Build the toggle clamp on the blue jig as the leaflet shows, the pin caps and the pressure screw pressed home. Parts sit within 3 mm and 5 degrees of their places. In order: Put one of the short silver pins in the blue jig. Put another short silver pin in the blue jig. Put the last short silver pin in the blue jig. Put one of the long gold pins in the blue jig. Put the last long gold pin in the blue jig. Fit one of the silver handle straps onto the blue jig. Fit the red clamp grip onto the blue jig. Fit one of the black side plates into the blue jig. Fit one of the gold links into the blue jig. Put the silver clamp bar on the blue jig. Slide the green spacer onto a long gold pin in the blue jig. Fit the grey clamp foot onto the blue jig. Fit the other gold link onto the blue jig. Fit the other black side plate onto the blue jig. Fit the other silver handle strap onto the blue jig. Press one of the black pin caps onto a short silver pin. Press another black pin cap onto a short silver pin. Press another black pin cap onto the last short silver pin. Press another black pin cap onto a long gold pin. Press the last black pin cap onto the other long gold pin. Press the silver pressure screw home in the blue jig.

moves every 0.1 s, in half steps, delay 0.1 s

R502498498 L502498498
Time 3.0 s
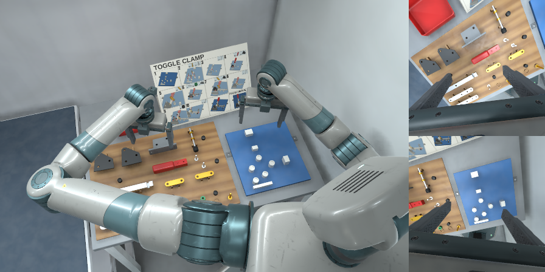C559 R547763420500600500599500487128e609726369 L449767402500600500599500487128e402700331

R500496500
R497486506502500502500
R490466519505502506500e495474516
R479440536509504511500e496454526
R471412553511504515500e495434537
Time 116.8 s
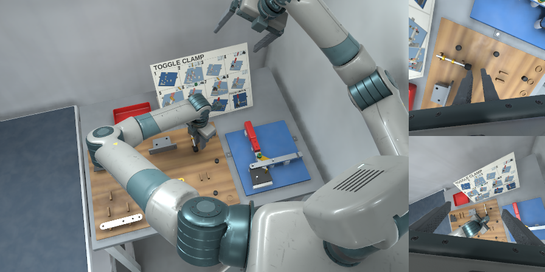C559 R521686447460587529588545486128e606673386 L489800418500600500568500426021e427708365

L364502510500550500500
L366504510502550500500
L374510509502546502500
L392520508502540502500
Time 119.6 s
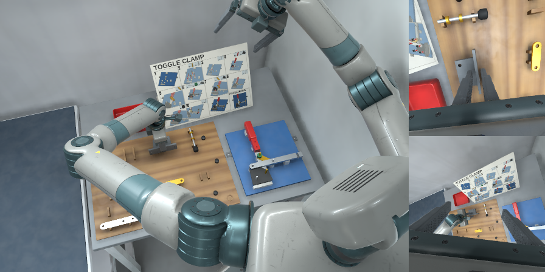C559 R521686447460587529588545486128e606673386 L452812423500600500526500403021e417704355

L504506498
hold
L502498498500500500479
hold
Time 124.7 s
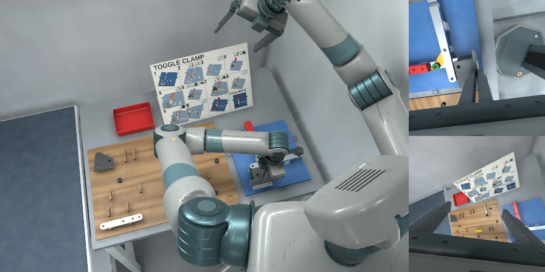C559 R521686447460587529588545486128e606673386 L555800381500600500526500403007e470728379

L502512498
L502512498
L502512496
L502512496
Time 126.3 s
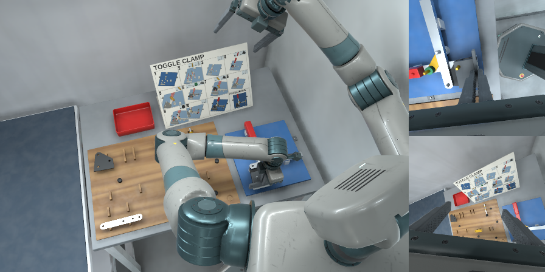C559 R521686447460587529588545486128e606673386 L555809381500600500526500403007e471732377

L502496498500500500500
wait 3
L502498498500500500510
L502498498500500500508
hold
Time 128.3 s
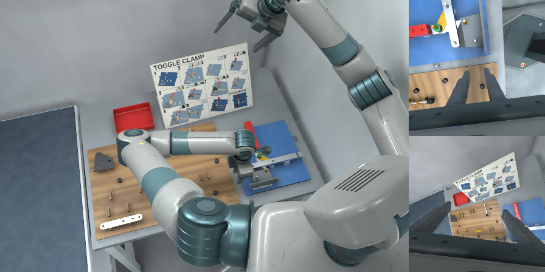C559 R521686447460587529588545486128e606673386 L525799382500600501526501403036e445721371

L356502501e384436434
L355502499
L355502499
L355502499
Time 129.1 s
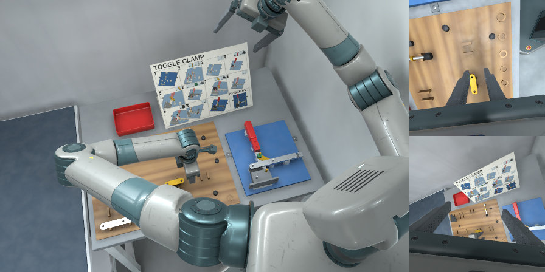C559 R521686447460587529588545486128e606673386 L480801383500600500526500403036e412703349

L410536500
L446540499
L474532498
L490520499
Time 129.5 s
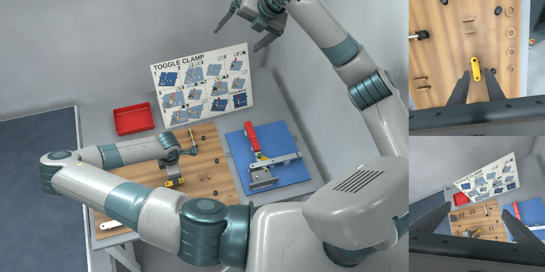C559 R521686447460587529588545486128e606673386 L466806384500600500526500403036e405698341

hold
hold
hold
L502508498
L502520498
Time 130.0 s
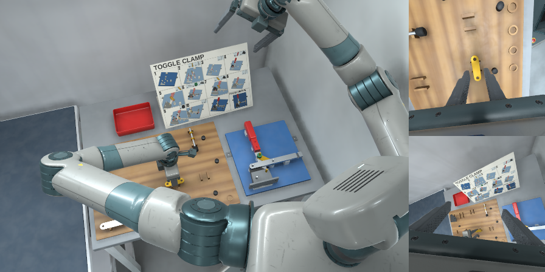C559 R521686447460587529588545486128e606673386 L465808384500600500526500403036e405699340

L502536500
L502544500
L504544500
L502536500
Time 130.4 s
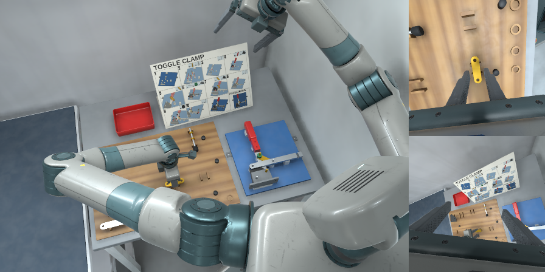C559 R521686447460587529588545486128e606673386 L465813384500600500526500403036e407701341

L502522498
hold
hold
L502500498500500500464
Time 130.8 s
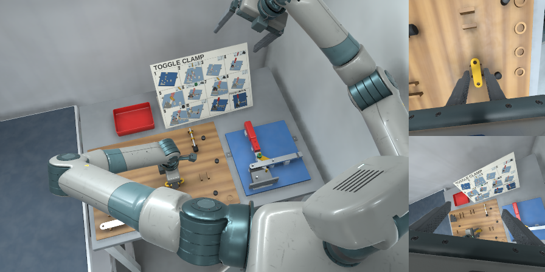C559 R521686447460587529588545486128e606673386 L465818384500600500526500403036e408704342

hold
hold
hold
L502496498
L502486498
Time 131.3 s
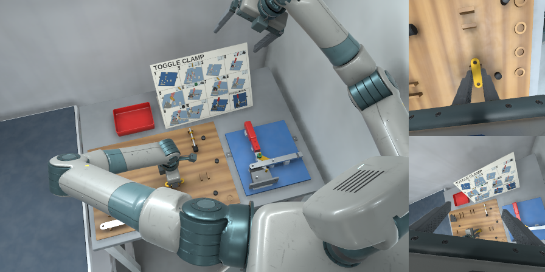C559 R521686447460587529588545486128e606673386 L465818384500600500526500403022e408704342

L504470500
L510440501500502500500e492472505
L522416502500506500500e491464507
L553410511500514500500e507476528
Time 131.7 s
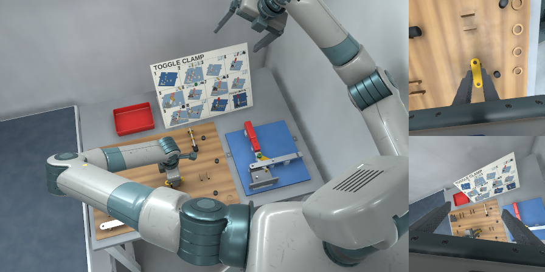C559 R521686447460587529588545486128e606673386 L467811385500600500525500403022e407700342

L588420520500520502500
L621442529500528502500
L638462534500532502500
L648478537500534500500
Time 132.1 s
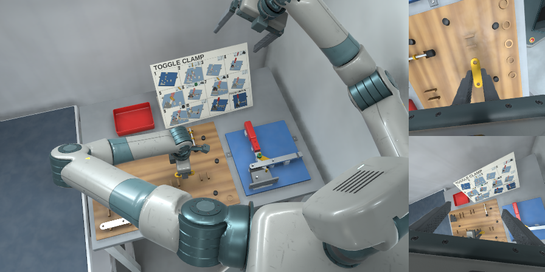C559 R521686447460587529588545486128e607673386 L479801388500600500514500401022e410700347

L650486537500534500500
L652490536500534500500
L652490534500534500500e615536598
L652490534500536500500
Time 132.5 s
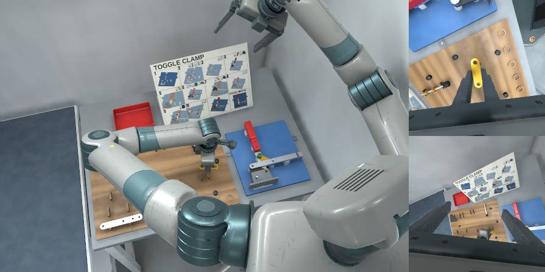C559 R521686447460587529588545486128e606673386 L502799394500600500496500400022e424708362

L652490536502536500500
L652490536502536500500
L652490536502534500500
L652490534500534498500
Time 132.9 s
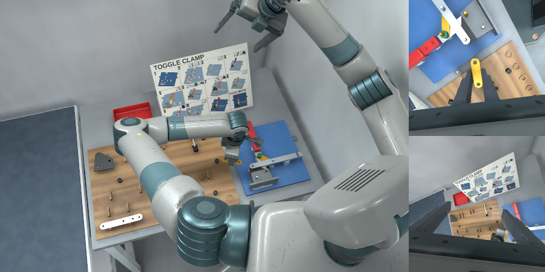C559 R521686447460587529588545486128e606673386 L526798400500600500477500403022e444713376

L650492537500534498500
L644494533502534500500
L629502530502530500500
L599512523502522500500
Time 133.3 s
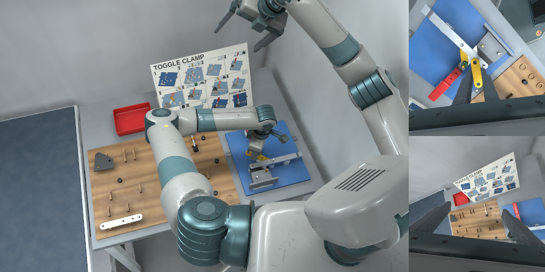C559 R521686447460587529588545486128e606673386 L548798405500600500459499409022e465715386

L566526514502514498500
L535528505502508498500
L516522501
L506514499
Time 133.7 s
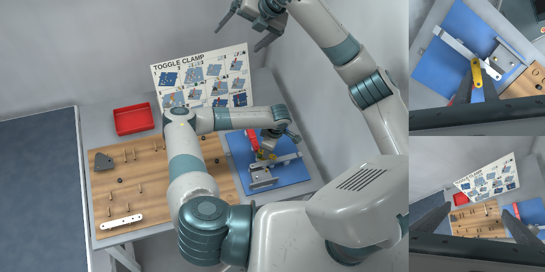C559 R521686447460587529588545486128e606673386 L559802408500600500452500412022e478718388

L504508498
hold
L502502498
hold
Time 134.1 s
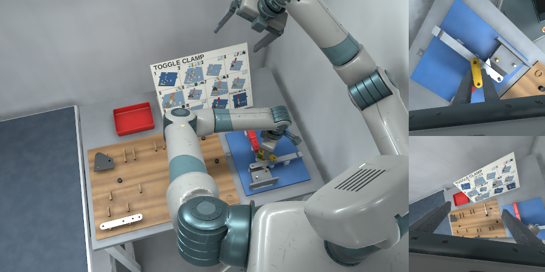C559 R521686447460587529588545486128e606673386 L559803408501600500452501412022e478718388

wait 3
L500498498
L498500500500500502500
hold
L500504498e506496503
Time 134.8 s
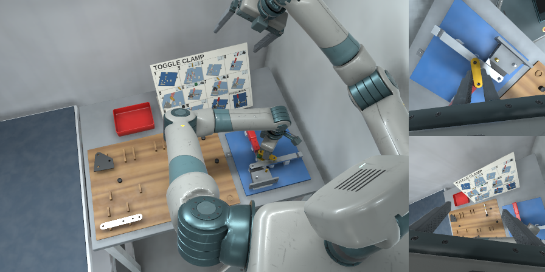C559 R521686447460587529588545486128e606673386 L559804408500600500452501412022e478718388

L502506498
L502510498
L502510498
L502512498
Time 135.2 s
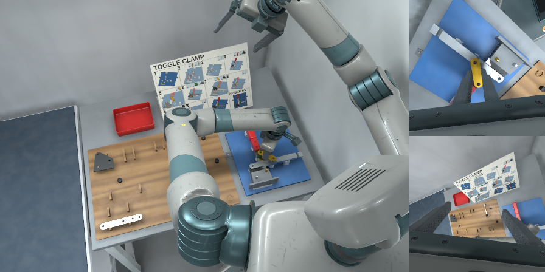C559 R521686447460587529588545486128e606673386 L559805408500600500452500412022e479718388

L502514498
L502514498
L502514498
L500512498
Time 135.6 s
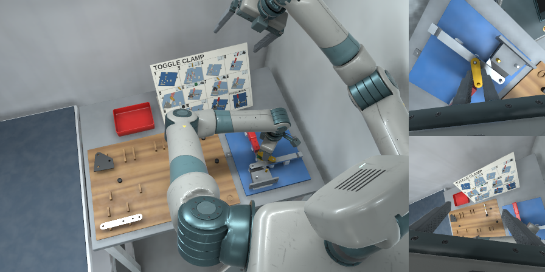C559 R521686447460587529588545486128e606673386 L559807408500600500452500412022e479719387

L500510496
L500508496
hold
L502500498
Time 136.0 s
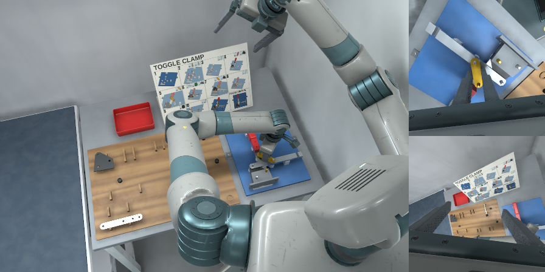C559 R521686447460587529588545486128e606673386 L559809408500600500452500412022e480720387

hold
hold
L502500498500500500510
L502500498500500500508
hold
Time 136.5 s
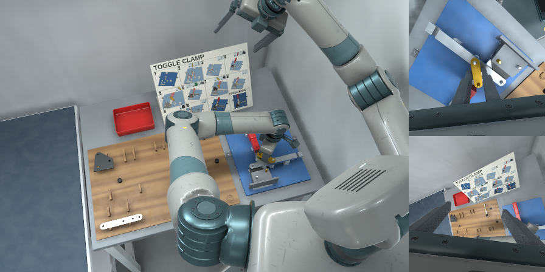C559 R521686447460587529588545486128e606673386 L559809408500600500452500412032e480720387

hold
L502492498
L500480498
L492462499500496500500
L478442498500492500500
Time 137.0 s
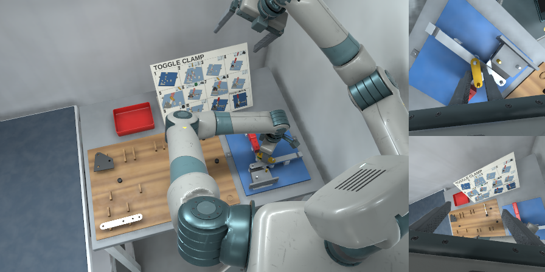C559 R521686447460587529588545486128e606673386 L559809408500600500452500412030e479720387

L452438498500482500500
L423444497500470500500
L395462498500460500540
L377478497498452500540
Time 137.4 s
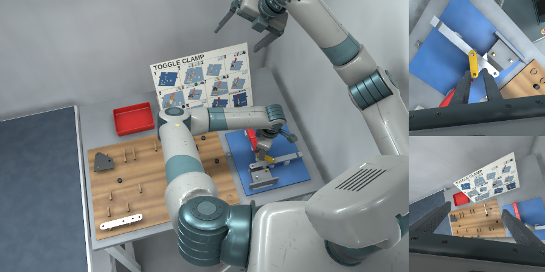C559 R521686447460587529588545486128e606673386 L553800408500600501459501409030e472716387

L367490498498450502540
L363496496498448502520e389484454
L363500496500448502500e391482450
L363500496500448500500e393480446
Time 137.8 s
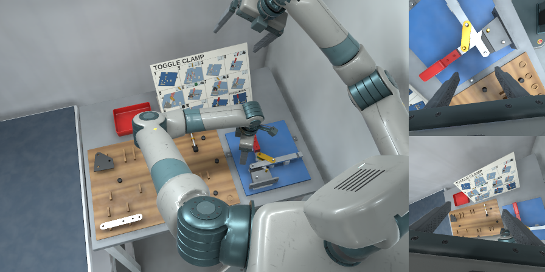C559 R521686447460587529588545486128e606673386 L533798409500600500484500401090e454714381

L363500498500446500500e396480441
L363500498500446500500e402478439
L361500497500448500500
L361502497500448502500
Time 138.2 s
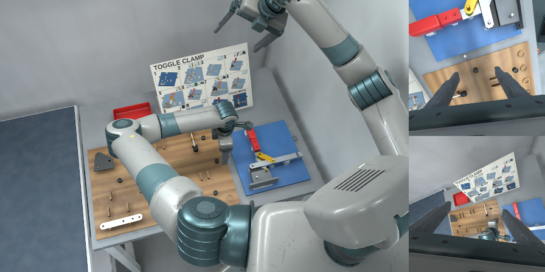C559 R521686447460587529588545486128e606673386 L512798409500600500513500401090e437711372

L363500496500448502500
L363500496500448500500
L363500498500448500500
L361500499500446500500
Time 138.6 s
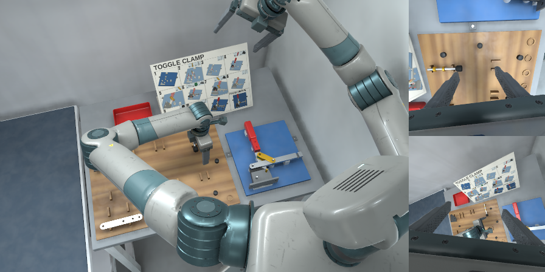C559 R521686447460587529588545486128e606673386 L490799409500600500540500408090e423707362

L363500498500446502500
L363500498500448502500
L363500496500448502500e453462448
L363500498500448500500
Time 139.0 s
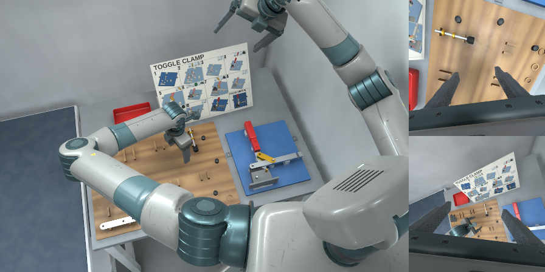C559 R521686447460587529588545486128e606673386 L468799409500600500564500423090e413702352

L361500497500448500500
L361498497500448500500
L363498498500446500500
L363498498500446502500
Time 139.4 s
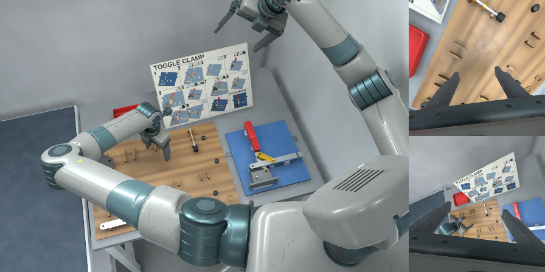C559 R521686447460587529588545486128e607673386 L447800409500600499583499444090e406696343

L363500498500448502500
L363498498502448502500
L361500497502448502500
L361500497502448502500
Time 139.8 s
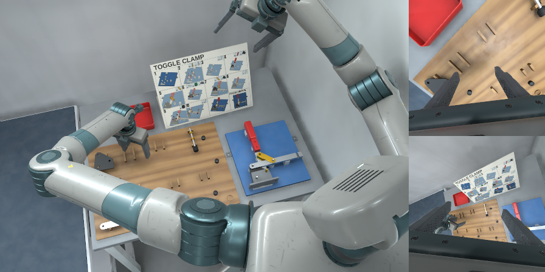C559 R521686447460587529588545486128e607673386 L425800410500600499595499470090e402693338

L363500496500448502500
L367504496500448500500
L381512499500454500500
L401524499502462502500e512520521
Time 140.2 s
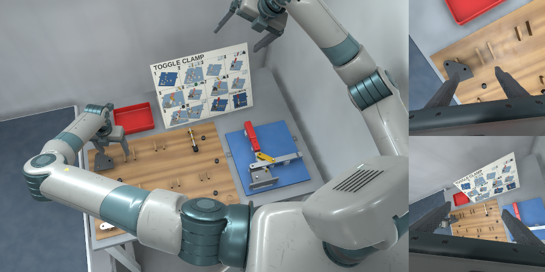C559 R521686447460587529588545486128e607673386 L404801410500600499600500498090e401692335

L431532496500472502500
L460536498
L482528498
L494518497
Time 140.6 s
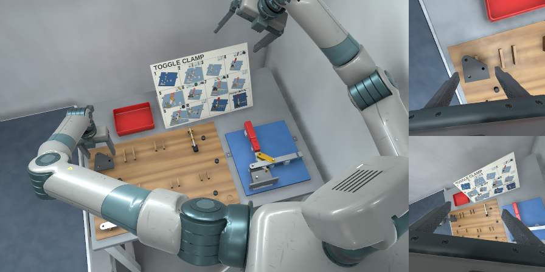C559 R521686447460587529588545486128e607673386 L390806410501600499599499516090e403694337

hold
hold
hold
hold
